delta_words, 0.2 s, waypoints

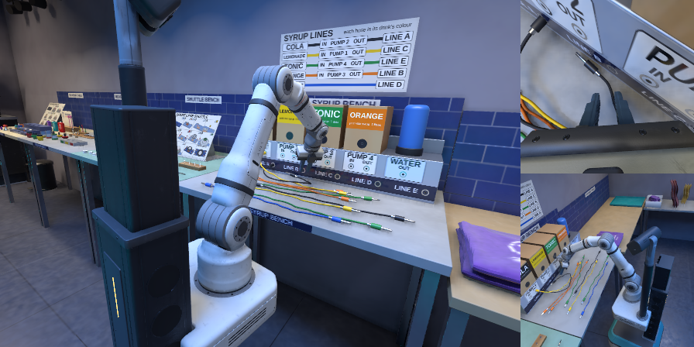R 217 286 1146, -8 87 49, 99 0 15, 23. Base. Camera 348, 1 27 96, 100 -4 0

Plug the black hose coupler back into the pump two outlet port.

R right 3 down 11 away 1 ccw 4 close 1 B500500500
